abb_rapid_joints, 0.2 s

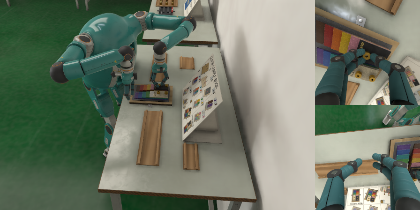R joints 93 79 -52 116 102 -99 -64, 434 -246 998, 0 1 -100, -57 82 0, 23, tips 0 -21 145, 12 19 146, -12 20 147. L joints 111 44 -80 112 -85 83 146, 406 23 912, 0 0 -100, 56 83 0, 10, tips 0 14 145, 12 -13 146, -12 -12 146. Torso joints 431. Base. Camera 1231 -955 1813, -50 58 -64, 75 66 1
T_ROB_R: MoveAbsJ [92.6,78.8,-52.4,116.4,101.7,-99.5,-63.8], vmax, fine, tool0;
T_ROB_R: g_MoveTo 23.4;
T_ROB_R: Set_thumb [0.0,-21.0,145.2];
T_ROB_R: Set_index [11.5,19.3,146.3];
T_ROB_R: Set_middle [-11.5,19.7,146.6];
T_ROB_L: MoveAbsJ [110.6,44.4,-79.9,111.6,-85.1,83.5,146.3], vmax, fine, tool0;
T_ROB_L: g_MoveTo 9.8;
T_ROB_L: Set_thumb [0.0,14.4,144.5];
T_ROB_L: Set_index [11.5,-13.4,145.7];
T_ROB_L: Set_middle [-11.5,-11.6,146.2];
Set_torso [430.6];
Set_base [0.0,0.0,0.0];

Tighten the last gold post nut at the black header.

T_ROB_R: g_MoveTo 24.0;
T_ROB_R: Set_thumb [0.0,-21.4,145.3];
T_ROB_R: Set_index [11.5,19.8,145.9];
T_ROB_R: Set_middle [-11.5,19.6,146.7];
T_ROB_L: MoveAbsJ [109.8,44.2,-78.9,111.4,-85.7,84.3,122.3], vmax, fine, tool0;
T_ROB_L: g_MoveTo 0.0;
T_ROB_L: Set_thumb [0.0,8.7,142.7];
T_ROB_L: Set_index [11.5,-8.4,144.7];
T_ROB_L: Set_middle [-11.5,-6.6,144.2];
Set_base [0.1,-0.2,0.0];
